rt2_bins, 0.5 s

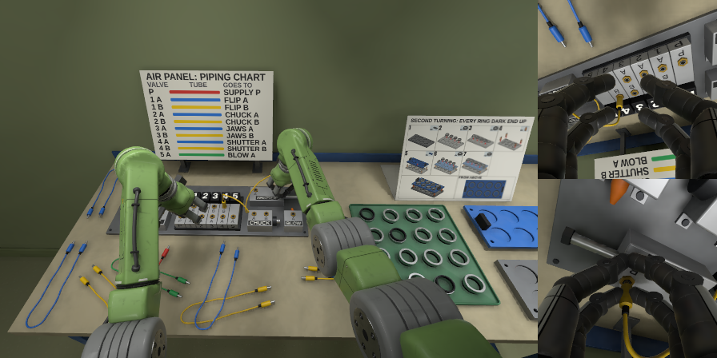R 717 -41 68, 21 11 -97, -47 88 0, 0, tips 19 -4 147, 18 7 148, -18 7 145, -18 -10 146. L 556 214 161, 31 -14 -94, 42 91 1, 23, tips 18 19 147, 18 -19 146, -18 -19 147, -18 19 147. Base. Head 0 46. Camera 115 1 745, 70 0 -72, 0 -100 0

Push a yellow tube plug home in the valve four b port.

0 129 128 129 128 128 128 226 128 111 131 128 146 132 128 142 131 128 116 131 128 128 128 128 128 128 210 128 128 128 128 128 128 128 128 128 128 128 128 128 128 128 128 128
